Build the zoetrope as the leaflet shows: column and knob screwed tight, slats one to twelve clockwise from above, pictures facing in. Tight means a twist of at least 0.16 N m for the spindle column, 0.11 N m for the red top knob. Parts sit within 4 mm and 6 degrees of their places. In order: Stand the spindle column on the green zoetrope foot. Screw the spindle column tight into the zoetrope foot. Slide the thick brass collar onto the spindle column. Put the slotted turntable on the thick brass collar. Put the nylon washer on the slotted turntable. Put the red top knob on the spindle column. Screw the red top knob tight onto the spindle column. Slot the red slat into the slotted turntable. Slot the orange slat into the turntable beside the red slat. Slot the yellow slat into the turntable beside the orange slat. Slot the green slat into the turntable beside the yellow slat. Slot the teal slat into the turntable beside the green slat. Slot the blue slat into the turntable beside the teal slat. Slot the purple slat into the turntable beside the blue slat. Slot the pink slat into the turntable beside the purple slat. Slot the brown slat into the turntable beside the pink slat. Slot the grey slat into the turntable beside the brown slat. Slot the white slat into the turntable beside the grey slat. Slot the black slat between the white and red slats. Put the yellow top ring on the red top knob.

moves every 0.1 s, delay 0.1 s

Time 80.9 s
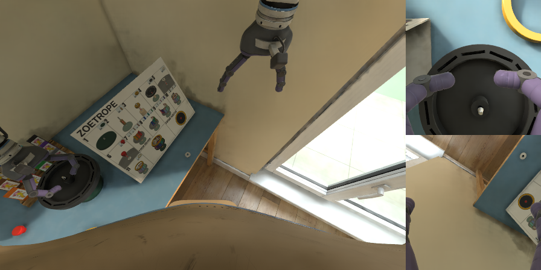C560 R529571323501600500400501500126t500426646i500574647e573496293 L398624277539590479449501414038t500528630i500474631e357536246

L566516495503509504500t500499499i500503499e517503553
L563518509504510504500t500498499i500506498e531505571
L560519523504510505500t500502501i500497502
L557518531504510504500
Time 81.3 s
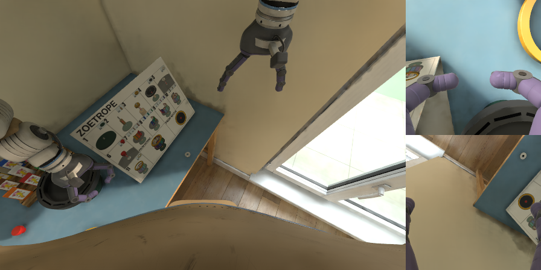C560 R529571323501600500400501500126t500426646i500574647e573496293 L423631275529593478438501421030t500525629i500478629e365537266

L555518534505510504500
L555519535505510504500
L553519535505509504500
L552518535506509504500e566509531
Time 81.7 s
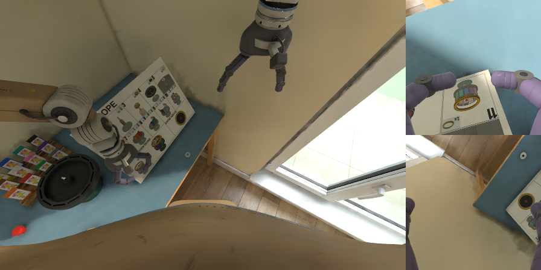C560 R528571323501600500400501500126t500426646i500574647e572496293 L446640289520596479427500431034t500526630i500475631e389544291

L552517535506510504500
L553517536506510504500
L550517534506509503500
L543514531506508503500
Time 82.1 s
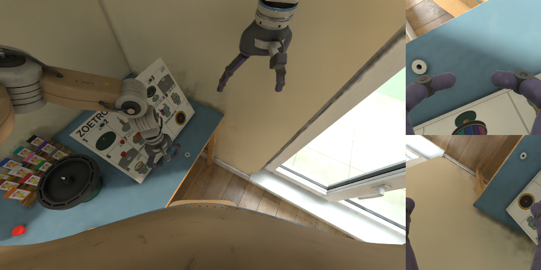C560 R528571323501600500400501500126t500426646i500574647e572496293 L467648304511598483418500442035t500526630i500475631e418548302

L532510524505506502500
L522506516504504501500
L511503508
hold
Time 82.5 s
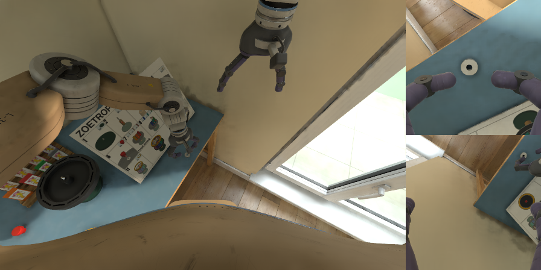C560 R528571323500600500400500500126t500426646i500574647e572496293 L482653315507599488413500450035t500526630i500475631e439552301

hold
hold
L500499499
L500500499
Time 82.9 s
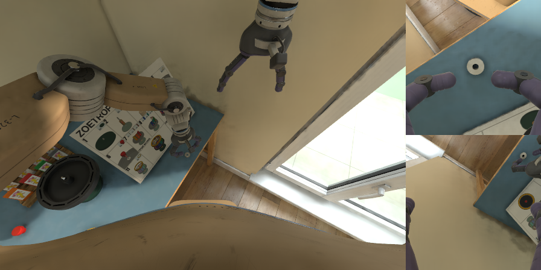C560 R528571323500600500400500500126t500426646i500574647e572496293 L483654316507599489413500450035t500526630i500475631e440552301

L498508499
L496517500
L496519500
L498516500
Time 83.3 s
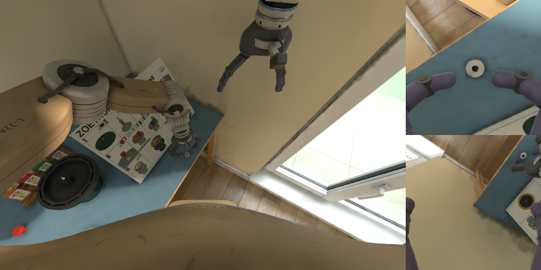C560 R528571323500600500400500500126t500426646i500574647e572496293 L482658316507599489413500450035t500526630i500475631e441555300

L500512499
L499509499
L499505498
L500501499
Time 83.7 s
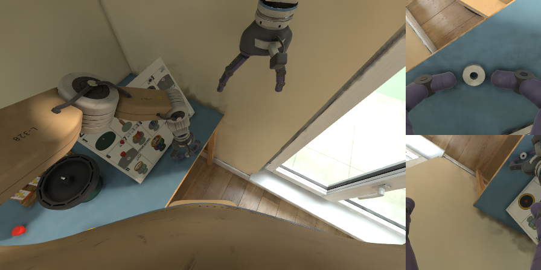C560 R528571323500600500400500500126t500426646i500574647e572496293 L482664316507599489413500450035t500526630i500475631e443559298

hold
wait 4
L498499499
Li500499500
hold
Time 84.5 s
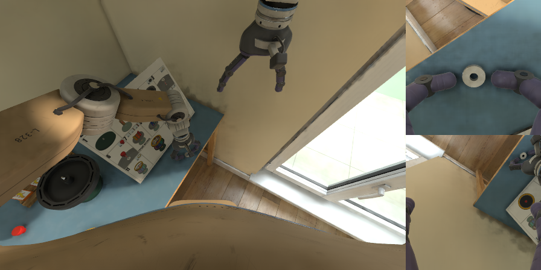C560 R528571323500600500400500500126t500426646i500574647e572496293 L482664317507599489413501450034t500526630i500475630e443560298

Li500499501
hold
L500499498i500499501
hold
Lt500495500i500504500
hold
Li500505500
Lt500498500i500504500
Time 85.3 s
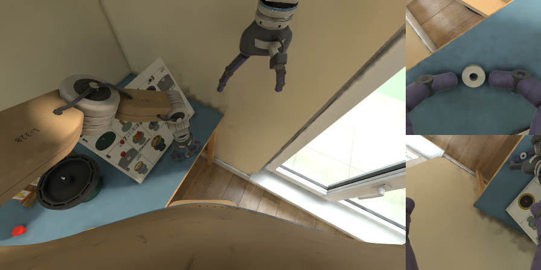C560 R528571323500600500400500500126t500426646i500574647e572496293 L482664317507599489413501450029t500523630i500477630e443560298

Lt500498500i500504500
L499500499t500498500i500504500
Lt500497501i500504501
Lt500497501i500504501
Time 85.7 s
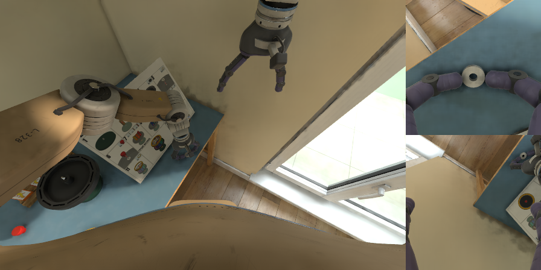C560 R528571323500600500400500500126t500426646i500574647e572496293 L482665317507599489413500450021t500520629i500482630e444560297

Lt500497501i500501501
Lt500501499i500502499
L499499498t500499498i500505497
Lt500499499
L499499499t500497499i500505498
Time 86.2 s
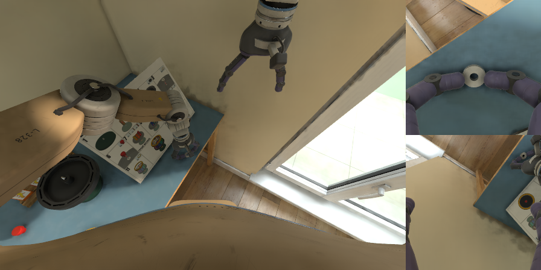C560 R528571323500600500400500500126t500426646i500574647e572496293 L481665316507599489413500451018t500519629i500484630e443560298

Li500504499
hold
hold
L500492499
L500483498
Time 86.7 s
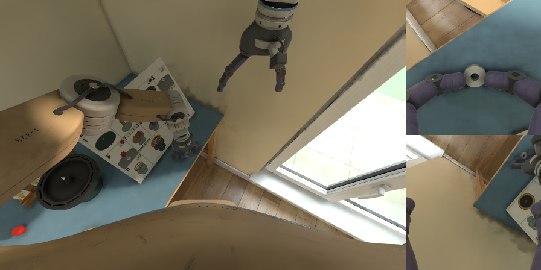C560 R528571323500600500400500500126t500426646i500574647e572496293 L481665317507599489413500450017t500519629i500485629e443560298

L499469498
L494459497t500496499i500506498
L482460491499497501500
L467465484499493501500
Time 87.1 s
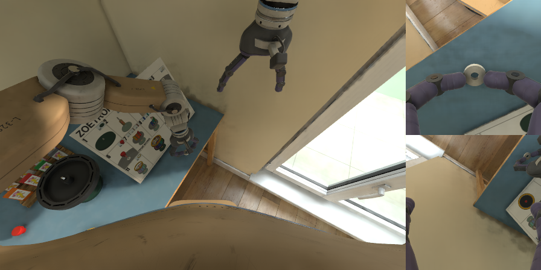C560 R528571323500600500400500500126t500426646i500574647e572496293 L481653316507599490413501450016t500518629i500485630e437552301

L454472478499490500500t500495498i500507497e441481501
L445476473499488500500e436483495
L443479471499487500500e437486488
L442479470499487500500e437486481
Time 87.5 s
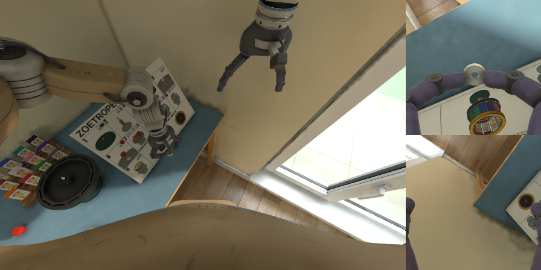C560 R528571323500600500400500500126t500426646i500574647e572496293 L464641308508599491420501440016t500518630i500485631e414544302

L443480470499487500500
L442480469499487501500
L442480469499487501500
L443479470499487500500
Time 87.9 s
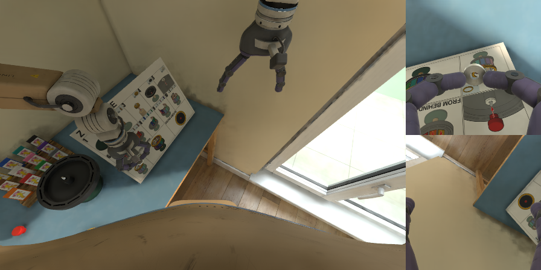C560 R528571323500600500400500500126t500426646i500574647e572496293 L440633296510599493433501426016t500518630i500485631e387538291

L441479470498487500500
L441479471498487501500
L439479477499487501500
L439479485499488501500
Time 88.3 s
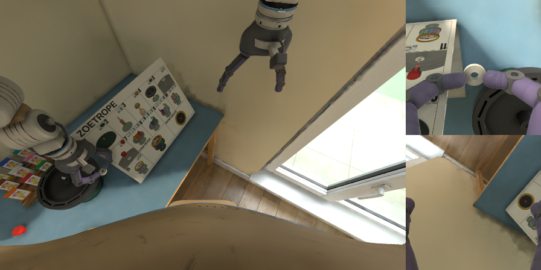C560 R528571323500600500400500500126t500426646i500574647e573496293 L415624285511599494448501414016t500518630i500485631e365534266

L439483494499488501500
L444490501499489501500
L457507504499492501500
L470522504499495501500
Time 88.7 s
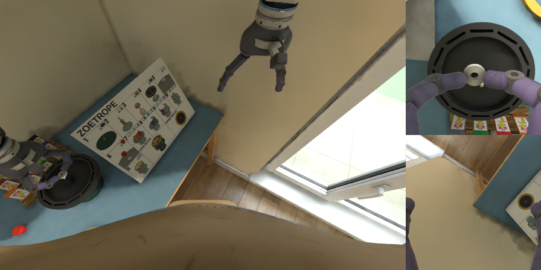C560 R528571323500600500400500500126t500426646i500574647e573497293 L391618283512599496463501407016t500518630i500485631e357535242

L484528501500497501500
L494524499
L499513498
L501503498
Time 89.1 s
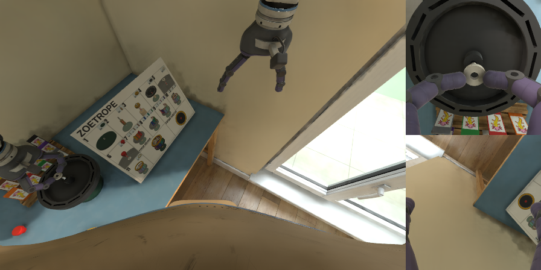C560 R529571323501600500400501500126t500426646i500574647e573496293 L382628283513599496468500405016t500518630i500485631e357537241

L501499499t500496498i500506497
Lt500497499i500504498
Lt500498499
hold
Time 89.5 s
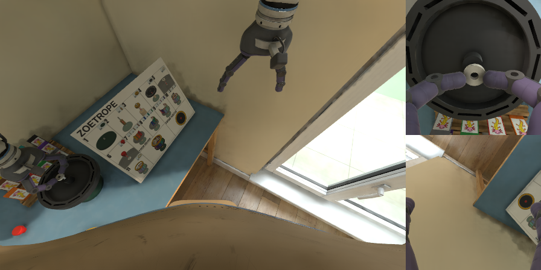C560 R529571323500600500400500500126t500426646i500574647e573496293 L382630283512599496468500405016t500518630i500485631e357537241

L502498500
hold
hold
hold
